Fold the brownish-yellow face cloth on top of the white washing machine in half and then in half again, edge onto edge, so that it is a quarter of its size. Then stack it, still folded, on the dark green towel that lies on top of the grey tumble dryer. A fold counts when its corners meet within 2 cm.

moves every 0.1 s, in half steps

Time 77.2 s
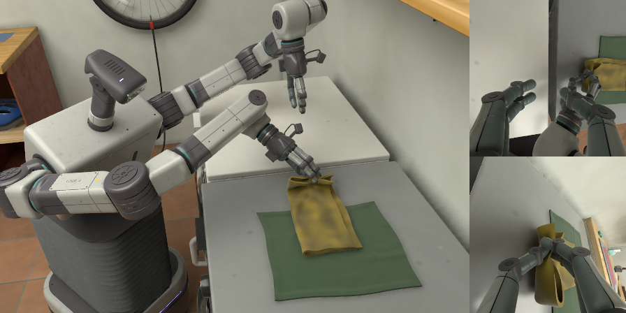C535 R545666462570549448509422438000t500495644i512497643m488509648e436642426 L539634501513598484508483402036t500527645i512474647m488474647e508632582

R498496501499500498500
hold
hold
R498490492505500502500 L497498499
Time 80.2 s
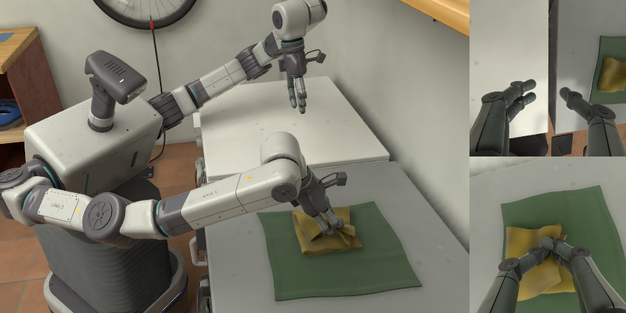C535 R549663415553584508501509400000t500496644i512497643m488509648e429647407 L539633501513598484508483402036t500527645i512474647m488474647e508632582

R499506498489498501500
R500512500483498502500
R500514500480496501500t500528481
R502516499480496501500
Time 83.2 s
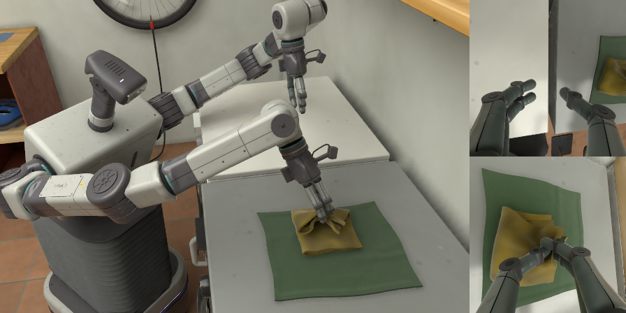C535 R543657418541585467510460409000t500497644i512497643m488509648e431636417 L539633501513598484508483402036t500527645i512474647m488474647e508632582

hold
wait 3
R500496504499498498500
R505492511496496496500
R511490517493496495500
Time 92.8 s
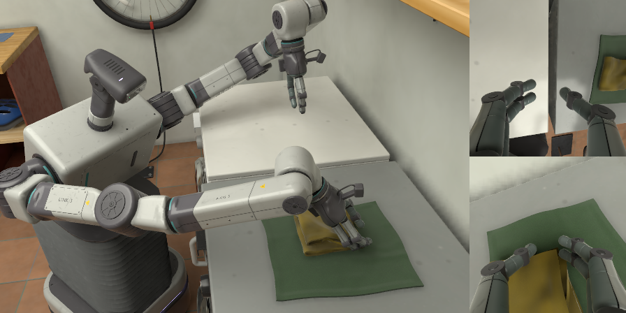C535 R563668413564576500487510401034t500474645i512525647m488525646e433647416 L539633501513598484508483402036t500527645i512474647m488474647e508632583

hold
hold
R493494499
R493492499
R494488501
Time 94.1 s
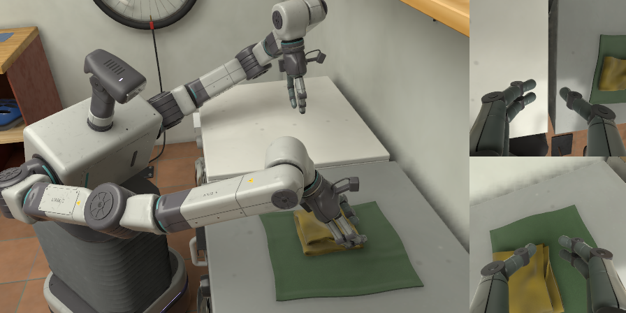C535 R556658404562578500488510401034t500474645i512525647m488525646e430642410 L539633501513598484508483402036t500527645i512474647m488474647e508632582

R445470440498496510500
R445472436498496510500
R443470432498496510500
R439468428498496510500
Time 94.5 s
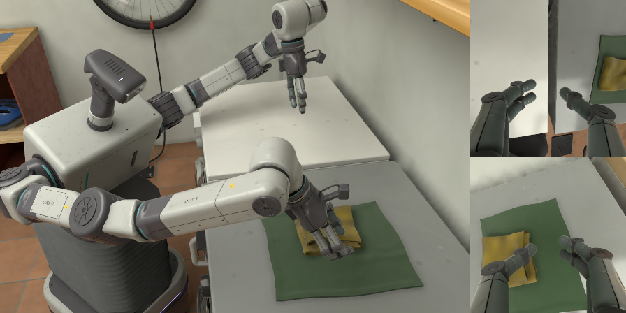C535 R546653393557582501490508401034t500474645i512525647m488525646e425640403 L539633501513598484508483402036t500527645i512474647m488474647e508632583

R438468431498496510500
R443472437498498510500
R455478451497498508500
R473486473498498505500
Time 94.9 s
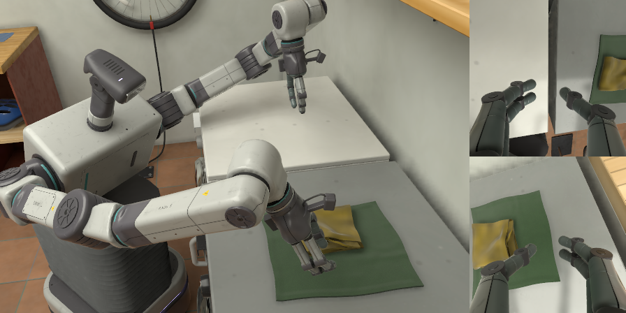C535 R534647379551586501492506400034t500474645i512525647m488525646e420636398 L539633501513598484508483402036t500527645i512474647m488474647e508632583

R486494489
hold
hold
hold
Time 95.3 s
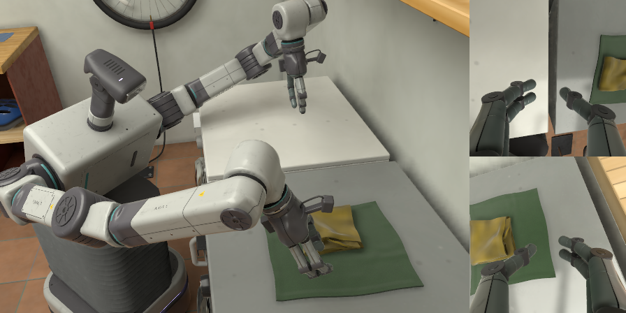C535 R533647377550587501492506400034t500474645i512525647m488525646e420635398 L539634501513598484508483402036t500527645i512474647m488474647e508632583

hold
hold
hold
hold
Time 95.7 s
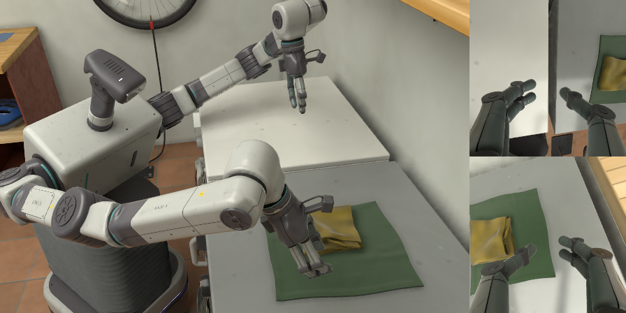C535 R533646377550587501492505400034t500474645i512525647m488525646e420635398 L539633501513598484508483402036t500527645i512474647m488474647e508632583

hold
hold
hold
hold
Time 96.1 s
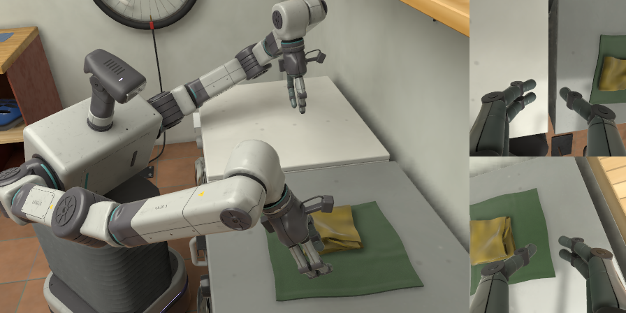C535 R533646377550587501492505400034t500474645i512525647m488525646e420635398 L539633501513598484508483402036t500527645i512474647m488474647e508632583

done
